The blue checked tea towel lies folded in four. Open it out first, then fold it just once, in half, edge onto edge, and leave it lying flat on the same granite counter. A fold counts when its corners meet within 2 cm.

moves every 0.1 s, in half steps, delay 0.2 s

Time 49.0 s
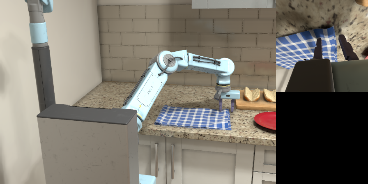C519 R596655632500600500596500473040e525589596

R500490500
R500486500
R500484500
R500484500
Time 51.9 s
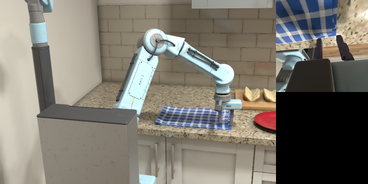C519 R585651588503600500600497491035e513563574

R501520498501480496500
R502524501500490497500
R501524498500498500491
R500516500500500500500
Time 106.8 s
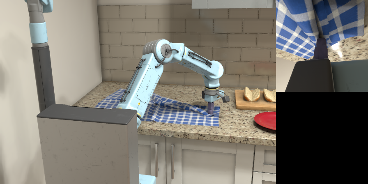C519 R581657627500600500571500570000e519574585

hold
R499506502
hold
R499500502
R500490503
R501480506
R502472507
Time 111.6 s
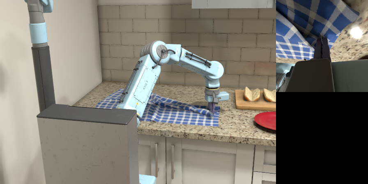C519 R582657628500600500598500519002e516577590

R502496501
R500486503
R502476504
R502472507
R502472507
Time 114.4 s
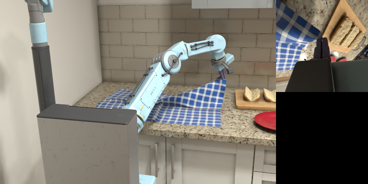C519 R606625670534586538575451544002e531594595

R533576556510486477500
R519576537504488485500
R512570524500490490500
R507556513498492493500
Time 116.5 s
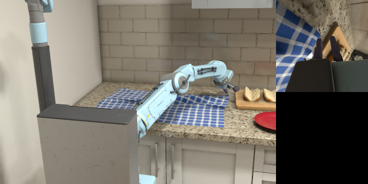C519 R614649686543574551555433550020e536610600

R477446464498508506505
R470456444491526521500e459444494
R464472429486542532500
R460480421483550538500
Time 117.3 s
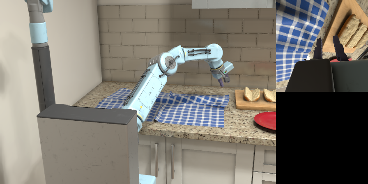C519 R603635664535590528585458531030e524590597

R459494413481552541500
R460498414485552536500
R463500411488556529500e481472485
R469506410492558517500
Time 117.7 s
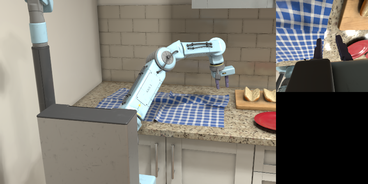C519 R593632643510599505599490493033e522583592

R471512410498560506503
R473516404499564502500
R476522400499566502500
R476526403498564499500e456472489
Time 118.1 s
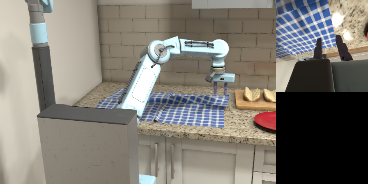C519 R586634624500600501588500452035e512573588

R480522411498558499500e464480495
R484516432498546499500e476486494
R493512454500530500500e488492496
R494506478499514502500
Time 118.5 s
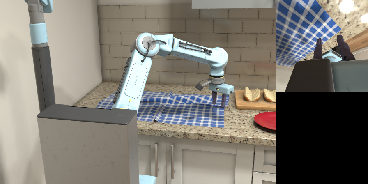C519 R582639606500600501561500421036e505569586

hold
R500500500
hold
R502504501
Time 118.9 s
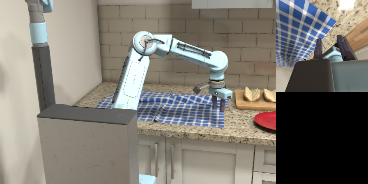C519 R581640600500600500549500413036e504567585

R502518504
R501534508
R500550510
R500554510
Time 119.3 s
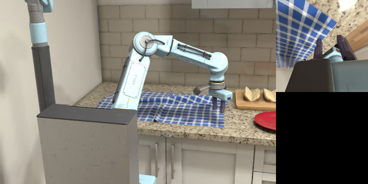C519 R581643600500600500550500413036e504568586

R499548507
R501538506
R500532500
R501528496500502500500
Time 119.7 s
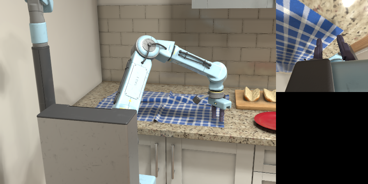C519 R581653602500600500550500413036e506572590

R503516482501504498500
R508506471501506498500e504500498
R507504462500506500500
R508502463499506502500
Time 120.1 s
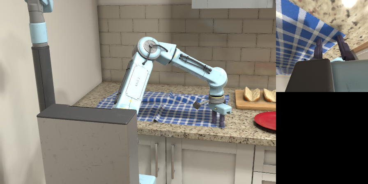C519 R582658599500600500547500412036e508574591

R508500463500506500500
R507492468500506500500
R503466482
R505442491
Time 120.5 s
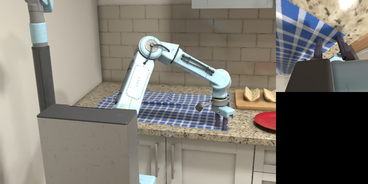C519 R583657592500600500544500410036e509572589

R508432483
R514440468
R517460465
R513480470
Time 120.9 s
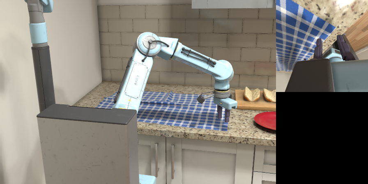C519 R585646589500600500543500410036e508568584

R508492483500498500500e505500496
hold
hold
hold
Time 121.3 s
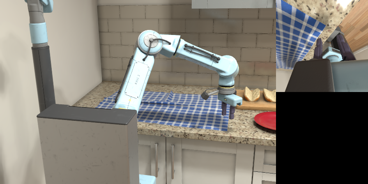C519 R587641583500600500544500410036e510566580

R500510503
R501520506
R499524507502500501500
R498524506
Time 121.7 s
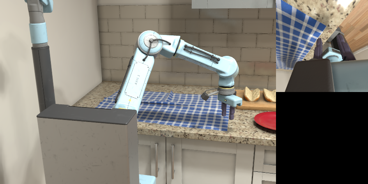C519 R587644584500600500544500410036e510567582

R498526506
R499528507502498501500
R499528507
R499528504
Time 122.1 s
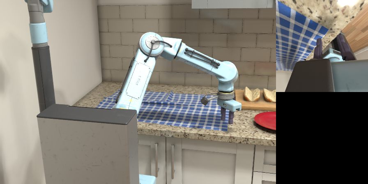C519 R587649585499600501544501410036e512569583

R499526504
R500526503
R500526500
R500522500
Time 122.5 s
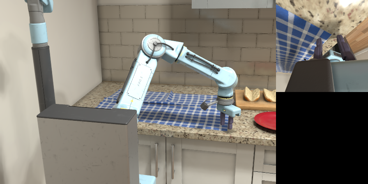C519 R587655586499600501545502411036e513571585

R500512500
R500504500
R500504500500500500490
hold
hold
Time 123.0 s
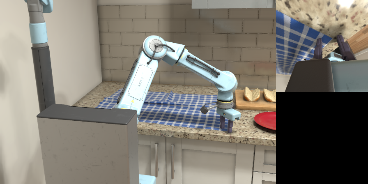C519 R587658586499600502545502411036e514572586

hold
R500504500500500500492
hold
hold
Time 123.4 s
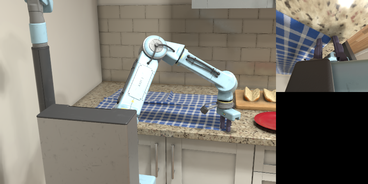C519 R587658586499600502545502411026e514572586

hold
R500504500500500500491
hold
hold
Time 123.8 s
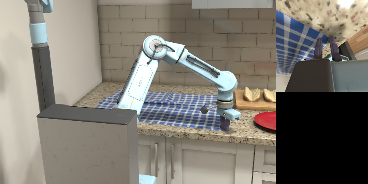C519 R587658586499600502545502411016e514572586

hold
R500504500500500500492
hold
hold
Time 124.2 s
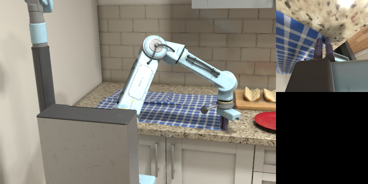C519 R587658586499600502545502411006e514572586

hold
hold
hold
hold
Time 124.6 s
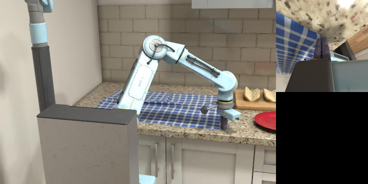C519 R587658586500600502545502410002e514572586

R499502502
R499500502
R497490500
R496480502
R496472502e488492499
R496470502
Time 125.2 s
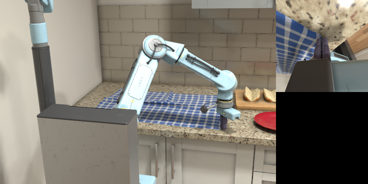C519 R586656586499600502545502411001e513571585

R493472502
R493470502
R494472501
R496476502
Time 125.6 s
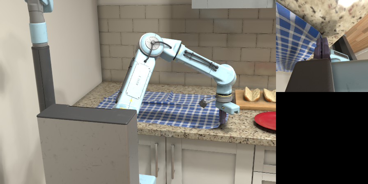C519 R585650587500600502545502411001e511569584

R496486502
R499494502
hold
hold
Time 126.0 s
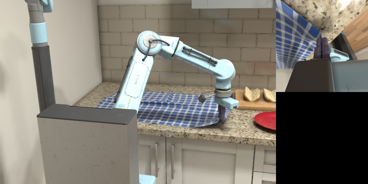C519 R584646587499600502545502410001e509567582

hold
R492484504500494500500
R481466511498486499500
R471442518498476499500
R460426525497470500500
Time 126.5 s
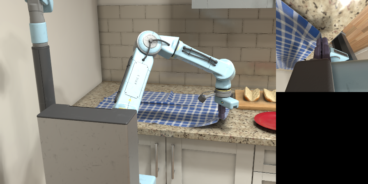C519 R583643588500600502547502412001e506565580

R454416527497464500500e452462460
R448416531498464499500e452466458
R440422532500468500500e451468455
R430428535500474500500e453468453
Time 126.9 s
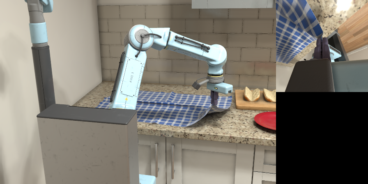C519 R576629592500600500564500423001e499558574

R423436537499476502500e454472455
R419444539499476502500
R415452538500478503500
R411458540500478500500
